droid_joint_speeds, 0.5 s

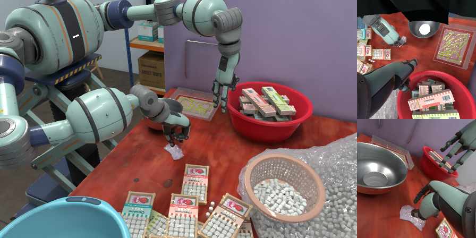R joints 70 45 -75 107 70 -59 9, 541 -109 33, -1 -2 -100, 62 78 -2, 0, tips 15 37 125, 21 71 126, 5 35 74, -10 32 70. L joints 102 -2 -96 40 91 -91 -87, 691 62 185, 49 56 -67, 38 56 74, 0, tips 55 -103 75, 27 -144 97, 5 -41 64, -18 -145 97. Torso joints 229. Camera 816 -736 575, -32 77 -55, 92 39 0

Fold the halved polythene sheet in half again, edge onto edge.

[-0.04, 0.00, -0.01, -0.01, -0.03, 0.03, -0.01, 1.00, 0.000, 0.000, 0.000, 0.000, 0.000, 0.000, 0.000, 0.000, 0.000, 0.000, 0.000, 0.000, 0.00, 0.00, 0.00, 0.00, 0.00, 0.00, 0.00, 1.00, 0.000, 0.000, 0.000, 0.000, 0.000, 0.000, 0.000, 0.000, 0.000, 0.000, 0.000, 0.000, 0.000]
